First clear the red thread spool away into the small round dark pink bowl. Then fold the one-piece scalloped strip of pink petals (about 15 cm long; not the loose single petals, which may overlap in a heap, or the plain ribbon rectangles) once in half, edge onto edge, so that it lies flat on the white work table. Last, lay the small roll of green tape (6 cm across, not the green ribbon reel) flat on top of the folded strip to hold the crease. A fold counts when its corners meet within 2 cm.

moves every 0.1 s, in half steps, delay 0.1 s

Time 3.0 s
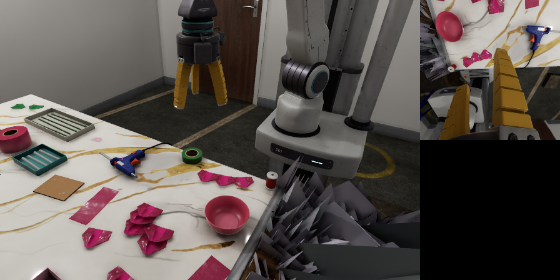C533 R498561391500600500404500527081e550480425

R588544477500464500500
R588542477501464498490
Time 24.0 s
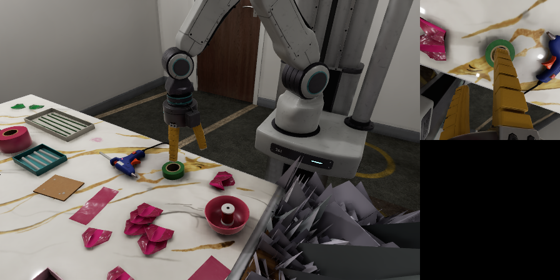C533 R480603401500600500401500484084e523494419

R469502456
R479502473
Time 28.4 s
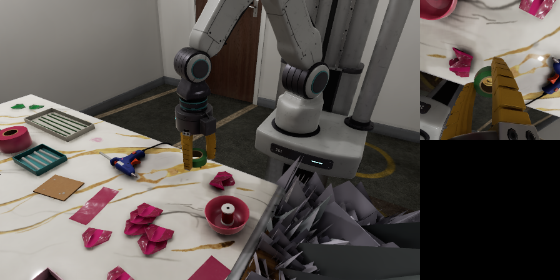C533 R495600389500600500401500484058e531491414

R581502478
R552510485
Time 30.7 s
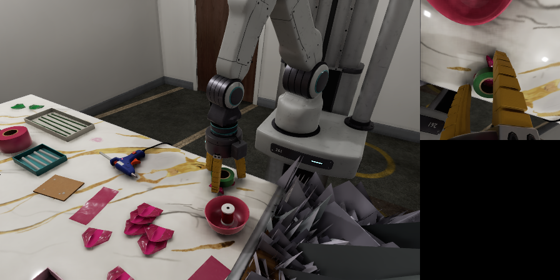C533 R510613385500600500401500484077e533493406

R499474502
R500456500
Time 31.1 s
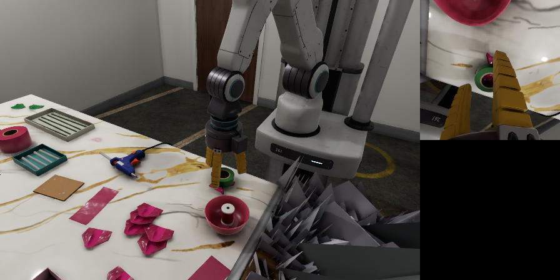C533 R510605385500600500401500484077e539488410

R500416500500500500515
R500414500
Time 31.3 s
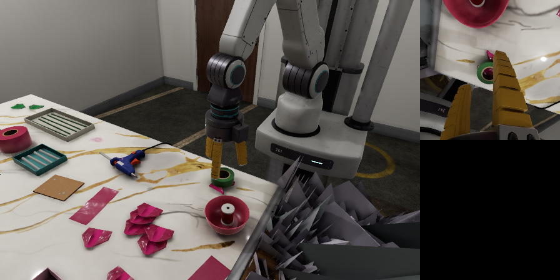C533 R510599385500600500401500484079e541486413

R500420500500500500508
R498442499
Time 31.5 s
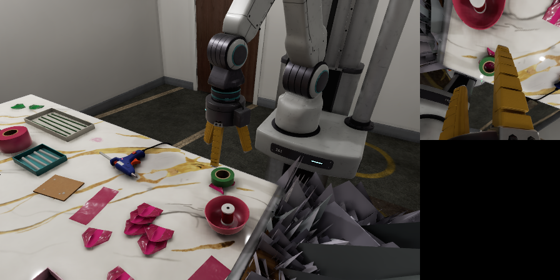C533 R510589385499600500401499484092e547483417

R498466499
R498486499
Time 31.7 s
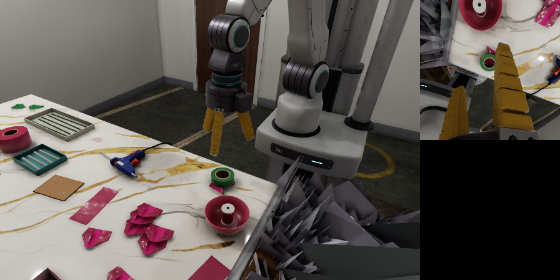C533 R510582385499600499401499484095e550481420

R499496502
hold
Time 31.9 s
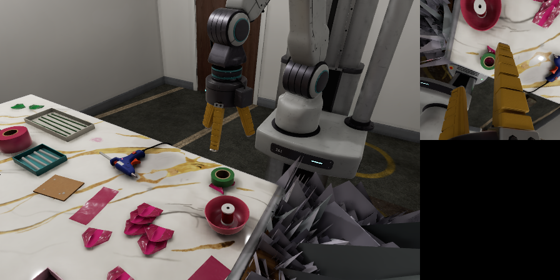C533 R510580385499600500401499484095e551481421

hold
hold
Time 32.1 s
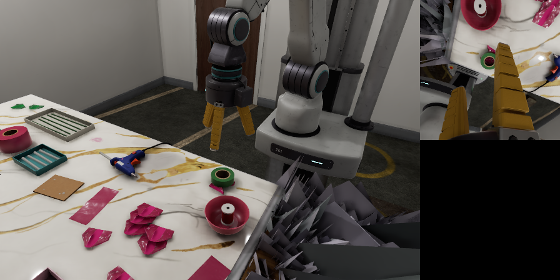C533 R510580386500600500401500484095e551481421

hold
R499502497
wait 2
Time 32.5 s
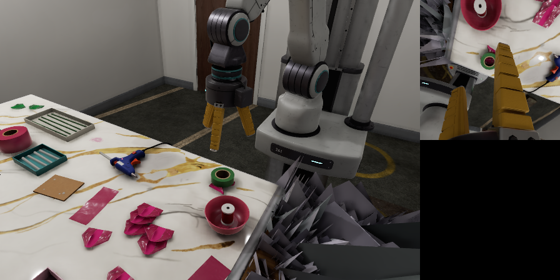C533 R510581385500600500401500484095e551481421

R498500499
hold
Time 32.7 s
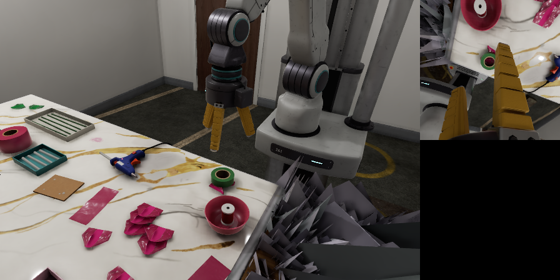C533 R510581385500600500401500484095e551481421

hold
hold
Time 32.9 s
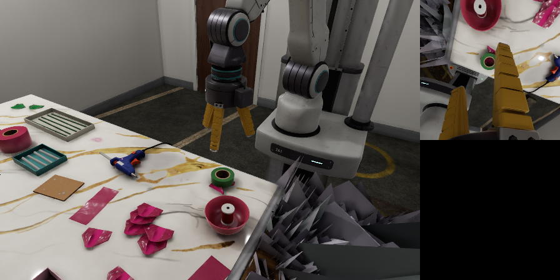C533 R510581385500600500401500484095e551481421

hold
hold
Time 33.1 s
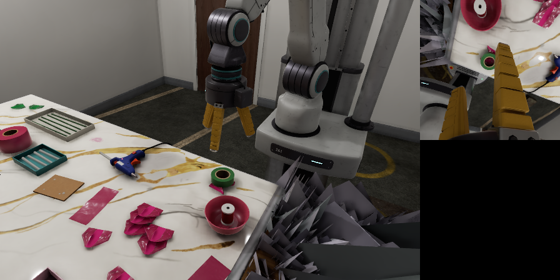C533 R510581385500600500401500484095e551481421

hold
hold
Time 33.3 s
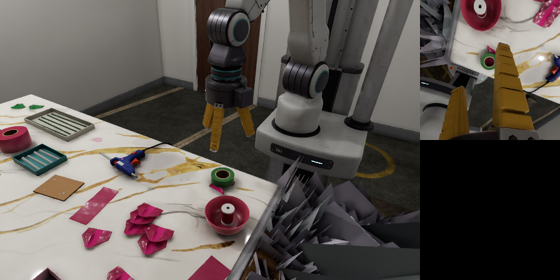C533 R510581385500600500401500484095e551481421

done
